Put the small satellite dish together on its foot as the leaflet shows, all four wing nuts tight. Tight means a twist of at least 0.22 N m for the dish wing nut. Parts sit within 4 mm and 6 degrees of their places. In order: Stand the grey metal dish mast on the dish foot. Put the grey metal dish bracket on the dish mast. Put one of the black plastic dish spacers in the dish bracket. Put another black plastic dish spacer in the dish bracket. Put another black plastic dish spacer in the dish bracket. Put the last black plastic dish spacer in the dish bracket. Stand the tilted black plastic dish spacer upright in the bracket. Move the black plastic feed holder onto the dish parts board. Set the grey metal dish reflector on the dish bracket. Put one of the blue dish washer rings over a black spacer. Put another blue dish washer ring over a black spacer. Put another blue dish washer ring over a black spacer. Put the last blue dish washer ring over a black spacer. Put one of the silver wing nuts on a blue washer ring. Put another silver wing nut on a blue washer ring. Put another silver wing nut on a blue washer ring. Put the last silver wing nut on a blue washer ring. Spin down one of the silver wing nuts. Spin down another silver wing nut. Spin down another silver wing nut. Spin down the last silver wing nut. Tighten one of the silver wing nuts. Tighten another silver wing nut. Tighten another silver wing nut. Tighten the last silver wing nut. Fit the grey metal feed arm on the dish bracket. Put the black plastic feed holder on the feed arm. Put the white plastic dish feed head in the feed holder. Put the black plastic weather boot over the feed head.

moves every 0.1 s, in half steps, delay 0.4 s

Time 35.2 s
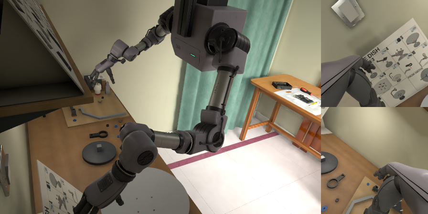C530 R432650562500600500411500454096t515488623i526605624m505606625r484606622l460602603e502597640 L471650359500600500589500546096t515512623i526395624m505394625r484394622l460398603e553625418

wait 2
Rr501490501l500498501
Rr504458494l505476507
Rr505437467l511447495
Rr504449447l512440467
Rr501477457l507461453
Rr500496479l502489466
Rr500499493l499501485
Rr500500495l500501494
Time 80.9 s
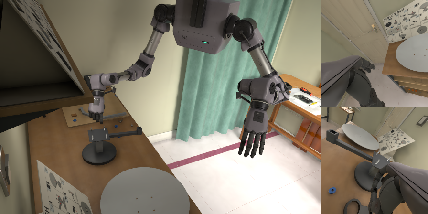C530 R436685515501600501507501400004t516532608i522557609m505544566r488541559l473539553e485638602 L593637429501600500535500594096t515512623i526395624m505394625r484394622l460398603e653620509

R497470390499508502500
R497496422499506502500
R498524461499504502500
R499530491
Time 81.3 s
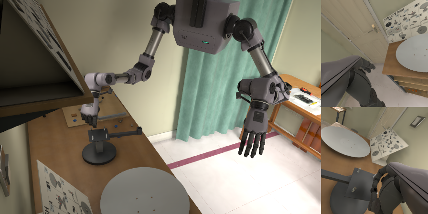C530 R435674489501600500500500400004t516532608i522557609m505545565r488542558l473539552e485634576 L593638430501600500535500594096t515512623i526395624m505394625r484394622l460398603e653620509

hold
hold
hold
hold
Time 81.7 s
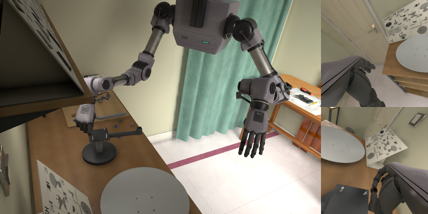C530 R434674475500600500496500400004t516532608i522557609m505545565r488542558l473539552e485626560 L593638430500600500535500594096t515512623i526395624m505394625r484394622l460398603e653620509

hold
R500502500
R504504501
R507506505
R507508505
R505508504
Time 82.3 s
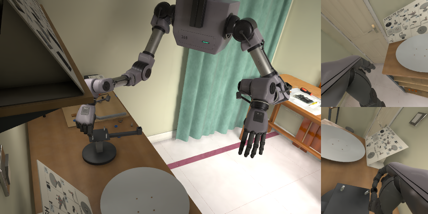C530 R434675475500600500496500400004t516532608i522557609m505545565r488542558l473539552e485626560 L593638430500600500535500594096t515512623i526395624m505394625r484394622l460398603e653619509

R502506501
R500506500
R499506497
R497506497
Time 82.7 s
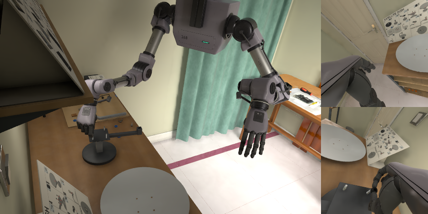C530 R435677476500600500496500400004t516532608i522557609m505545565r488542558l473539552e486627561 L593638430500600500535500594096t515512623i526395624m505394625r484394622l460398603e653619509

R499508497
R499510502
R501512503
R502500501
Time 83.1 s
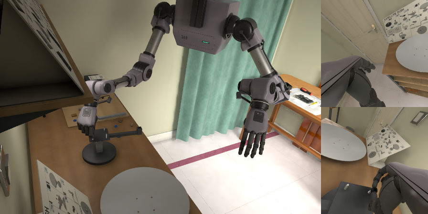C530 R435678476500600500496500400004t516532608i522557609m505545565r488542558l473539552e486627561 L593638430500600500535500594096t515512623i526395624m505394625r484394622l460398603e653619509

hold
hold
hold
hold
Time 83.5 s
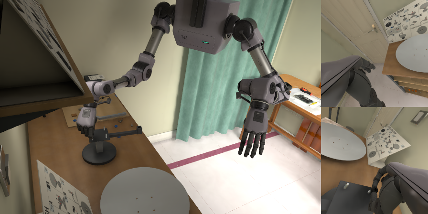C530 R435679476500600500496500400004t516532608i522556608m505545565r488542558l473539552e486627561 L593638430500600500535500594096t515512623i526395624m505394625r484394622l460398603e653619509

hold
R501500503
R502500501
hold
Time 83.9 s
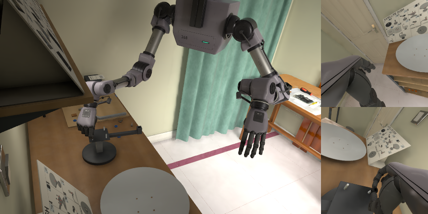C530 R435678476500600500496500400004t516532608i522557609m505545565r488542558l473539552e486627561 L593638430500600500535500594096t515512623i526395624m505394625r484394622l460398603e653619509

R501502498
R500504500
R500508500
R500512500
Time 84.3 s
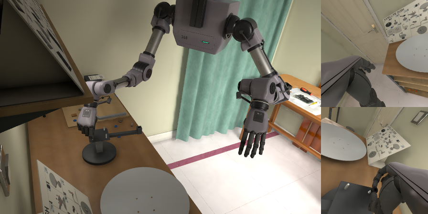C530 R435679476500600500496500400004t515532608i522557609m505545565r488542558l473539552e486627561 L593638430500600500535500594096t515512623i526395624m505394625r484394622l460398603e653619509

R500500500
hold
hold
hold
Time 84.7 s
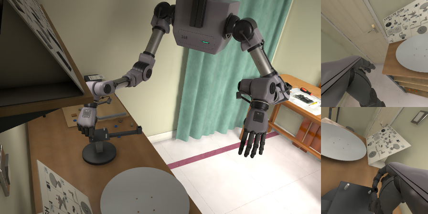C530 R435679476500600500496500400004t515531608i522556608m505545565r488542558l473539552e486627561 L593638430500600500535500594096t515512623i526395624m505394625r484394622l460398603e653619509

hold
hold
hold
R504500501
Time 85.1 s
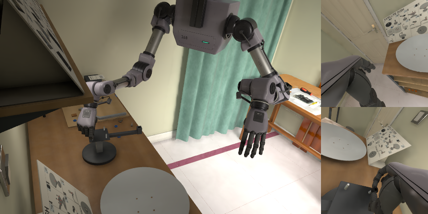C530 R435679476500600500496500400004t515531608i522556609m505545565r488542558l473539552e486627561 L593638430500600500535500594096t515512623i526395624m505394625r484394622l460398603e653619509

R507500503502502501500
hold
R502502501
R498506499
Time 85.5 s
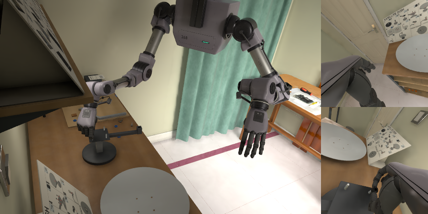C530 R435679476500600500496500400004t515531608i522556609m505545565r488542558l473539552e486627561 L593638430500600500535500594096t515512623i526395624m505394625r484394622l460398603e653619509

R498510499
R497512501
R500498500
hold
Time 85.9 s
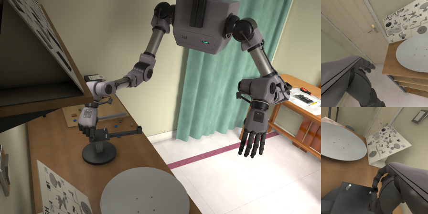C530 R436679476500600501495501400004t515531608i522556609m505545565r488542558l473539552e487627561 L593638430500600500535500594096t515512623i526395624m505394625r484394622l460398603e653619509

hold
hold
hold
hold
